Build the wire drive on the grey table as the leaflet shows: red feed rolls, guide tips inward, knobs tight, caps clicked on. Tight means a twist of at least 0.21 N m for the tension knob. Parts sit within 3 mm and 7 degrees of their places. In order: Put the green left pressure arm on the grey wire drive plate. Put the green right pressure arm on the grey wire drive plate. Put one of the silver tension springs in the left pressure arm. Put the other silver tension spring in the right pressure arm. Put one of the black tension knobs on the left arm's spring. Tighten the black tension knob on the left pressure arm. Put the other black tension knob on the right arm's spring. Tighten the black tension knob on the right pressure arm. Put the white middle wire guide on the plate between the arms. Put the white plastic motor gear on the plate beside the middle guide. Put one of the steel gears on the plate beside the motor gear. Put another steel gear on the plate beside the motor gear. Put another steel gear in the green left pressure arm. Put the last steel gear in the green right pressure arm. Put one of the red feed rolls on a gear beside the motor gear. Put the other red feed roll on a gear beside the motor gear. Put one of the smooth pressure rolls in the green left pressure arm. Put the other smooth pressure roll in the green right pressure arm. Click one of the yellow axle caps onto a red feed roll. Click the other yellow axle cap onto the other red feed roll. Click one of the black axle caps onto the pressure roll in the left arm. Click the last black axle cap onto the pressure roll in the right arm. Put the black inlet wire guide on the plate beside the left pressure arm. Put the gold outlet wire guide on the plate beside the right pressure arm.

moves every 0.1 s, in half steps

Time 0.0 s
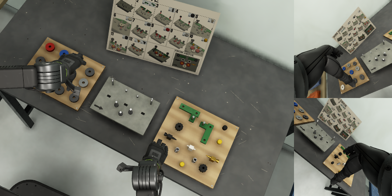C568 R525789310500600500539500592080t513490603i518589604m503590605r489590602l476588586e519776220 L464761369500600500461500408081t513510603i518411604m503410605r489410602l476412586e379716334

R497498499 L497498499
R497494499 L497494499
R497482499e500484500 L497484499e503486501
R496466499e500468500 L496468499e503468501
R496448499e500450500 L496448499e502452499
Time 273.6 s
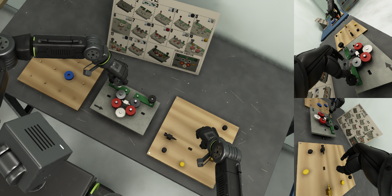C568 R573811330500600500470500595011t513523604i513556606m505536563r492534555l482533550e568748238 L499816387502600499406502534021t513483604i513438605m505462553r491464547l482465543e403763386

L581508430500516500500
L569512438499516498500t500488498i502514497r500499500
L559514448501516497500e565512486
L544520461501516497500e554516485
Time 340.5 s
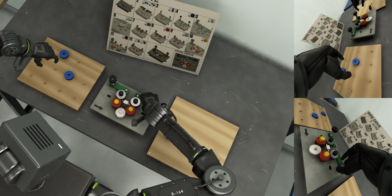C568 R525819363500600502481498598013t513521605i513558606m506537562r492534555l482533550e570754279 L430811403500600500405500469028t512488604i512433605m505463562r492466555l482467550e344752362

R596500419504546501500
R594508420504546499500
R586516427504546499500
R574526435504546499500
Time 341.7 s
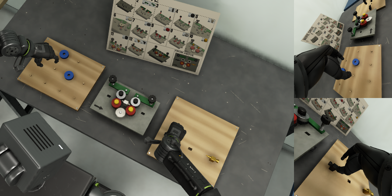C568 R550832342503600508546491588013t513521605i513558606m506537562r492534555l482533550e571760257 L431811403500600500405500469028t512488604i512433605m505463562r492466555l482467550e344752362

hold
R499502498
hold
hold
hold
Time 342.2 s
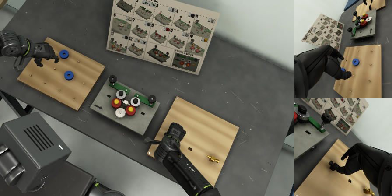C568 R550833342504600508546491588013t513521605i513558606m506537562r492534555l482533550e571760257 L430811403500600500405500469028t512488604i512433605m505463562r492466555l482467550e344752362

R500510500
R498520501
R498532501
R498536501
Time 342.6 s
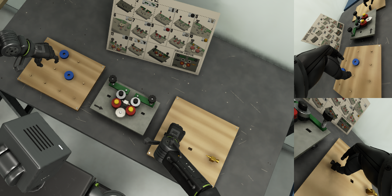C568 R550836343504600508546491588013t513521605i513558606m506537562r492534555l482533550e571762258 L430811403500600500405500469028t512488604i512433605m505463562r492466555l482467550e344752362

R500532500
R501522497
R499512498
hold
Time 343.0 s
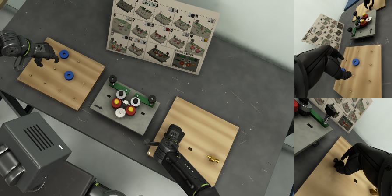C568 R550841343504600508546491588013t513521605i513558606m506537562r492534555l482533550e571764259 L431811403500600500405500469028t512488604i512433605m505463562r492466555l482467550e344752362

hold
R499500498t500503500i500496500
Rt500505500i500494500
Rt500505500i500494500
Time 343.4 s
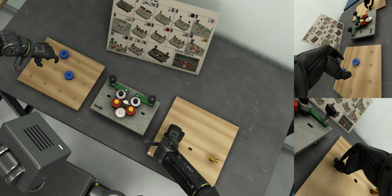C568 R550841343504600508546491588008t513524605i513553606m506537562r492534555l482533550e571764260 L430811403500600500405500469028t512488604i512433605m505463562r492466555l482467550e344752362

Rt500505500i501494500
Rt500505500i501495500
Rt500503499i500497499
Rt501508497i501492497m500500499r500500499l500500499
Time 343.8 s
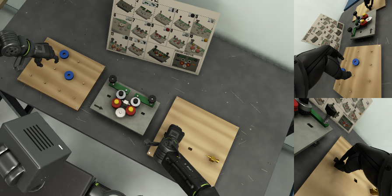C568 R550841343504600508546491588004t513527605i513550606m506537562r492534555l482533550e571764260 L430811403500600500405500469028t512488604i512433605m505463562r492466555l482467550e344752362

Rt501513495i502487495m500500497r500500498l501500498
Rt501515494i502486494r500500498
Rt501515495i502485494m500500497r500500498l501500498
Rm500500497r500500498l500500498
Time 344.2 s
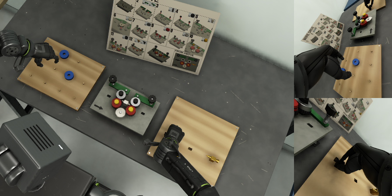C568 R550841343504600508546491588002t513528604i513549605m506537559r492534552l483533547e571764260 L431811403500600500405500469028t512488604i512433605m505463562r492466555l482467550e344752362

Rr500500498l500500498
Rm500500497r500500498l500500498
hold
Rm500500498r500500498l500501498
R499490498m500500498r500500498
R499472498
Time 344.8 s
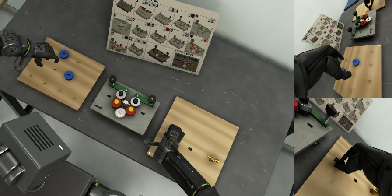C568 R550841343504600508546491588002t513528604i513549605m506537555r492534549l482533544e571764260 L430811403500600500405500469028t512488604i512433605m505463562r492466555l482467550e344752362

R496446501
R489420506m500501498r500501499l500501499
R475404514
R456396527e505472528
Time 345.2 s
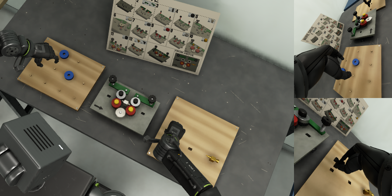C568 R549832343504600508546491588003t513528604i513549605m506538553r492535548l482534543e571760258 L431811403500600500405500469028t512488604i512433605m505463562r492466555l482467550e344752362

R435406539e504476560
R415422550t502515495r500501499
R403442558
R394460563
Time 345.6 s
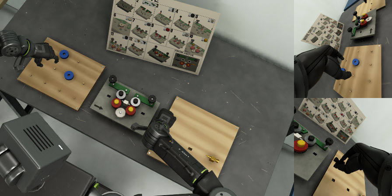C568 R536816351504600508546491588003t513528604i513549605m506538552r492536547l482535543e572757270 L431811403500600500405500469028t512488604i512433605m505463562r492466555l482467550e344752362

R391474566e472490643
R389484567e456472654
R389492567e446446655
R389498567e429442653
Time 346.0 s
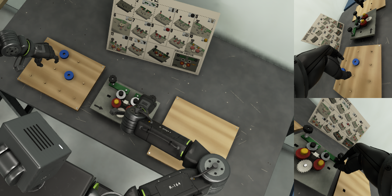C568 R518813363504600508546491588003t513528604i513549605m506538552r492536547l482535543e566754294 L430811403500600500405500469028t512488604i512433605m505463562r492466555l482467550e344752362

R391502566e414436645 Le501500502
R393506565e403436631
R400512561e393438618
R408518554500498500500e391450599
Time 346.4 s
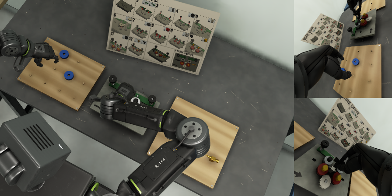C568 R500814374504600508546491588003t513528604i513549605m506538552r492536547l482535543e550744317 L430811403500600500405500469028t512488604i512433605m505463562r492466555l482467550e344752362

R422526546e406470576
R438536536e427502555
R457542524e447524538
R478546511
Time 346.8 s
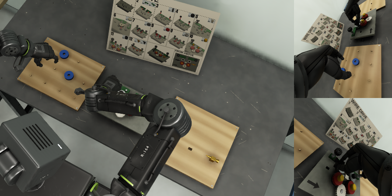C568 R489820381504600507545491589003t513528604i513549605m506538552r492536547l482535543e537742328 L430811403500600500405500469028t512488604i512433605m505463562r492466555l482467550e344752362

R490542503
R497534499
R499524496
R501516497
